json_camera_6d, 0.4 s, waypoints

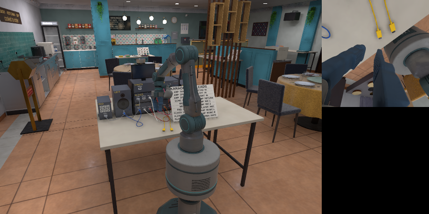R -9 23 1472, 4 100 6, 78 1 -62, 24. Base. Camera 1511, -1 -93 -36
{"arm": {"position": [-0.009, 0.023, 1.472], "rotation": [0.621, -0.075, 0.780, 0.783, 0.008, -0.622], "gripper": 0.024}, "base": [0.000, 0.000, 0.000]}

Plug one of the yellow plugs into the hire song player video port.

{"arm": {"position": [0.016, 0.093, 1.482], "rotation": [0.192, -0.107, 0.976, 0.961, -0.182, -0.209], "gripper": 0.024}, "base": [0.000, 0.000, 0.000]}
